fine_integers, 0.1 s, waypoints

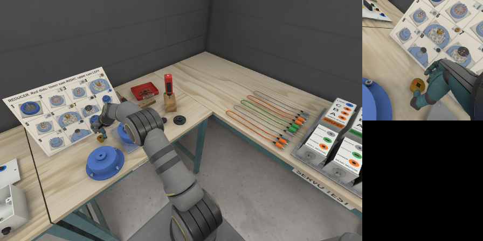R 658 73 37, -7 24 -97, 97 25 0, 29, tips 13 11 91, 13 68 91, 5 37 62. Base. Camera 1 105 669, 52 -47 -71, -67 -75 0
65808,7313,3701,-17892,-23187,-2231,2879,1323,1111,9085,1288,6816,9119,521,3683,6187,0,0,0

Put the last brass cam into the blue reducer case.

65806,7470,1630,-17999,-23137,-2247,2861,1314,1094,9081,1256,6816,9159,522,3695,6189,-79,30,0
